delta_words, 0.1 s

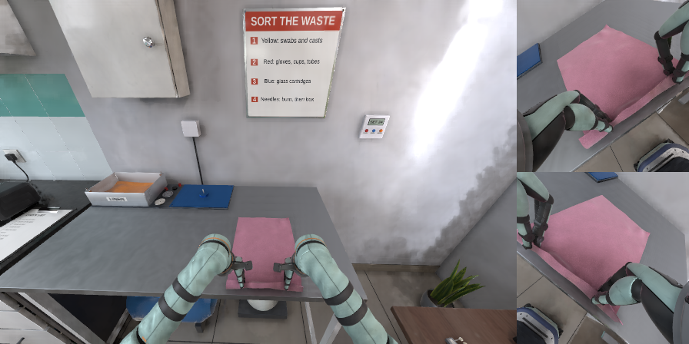R 88 572 293, -18 92 -34, 2 35 94, 0, tips 14 34 106, 15 43 106, 7 43 108. L -52 573 297, 25 90 -35, -2 -35 -94, 0, tips 11 -35 105, 17 -43 106, 3 -42 107. Base. Head 1 27. Camera 598, 0 50 87, 100 0 0

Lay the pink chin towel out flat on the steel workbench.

R down 1 away 4 tipnear 8t501525490i502487494m497488494 L down 1 away 4 tipnear 8t504475491i499515493m501509495 B500500500 E501500
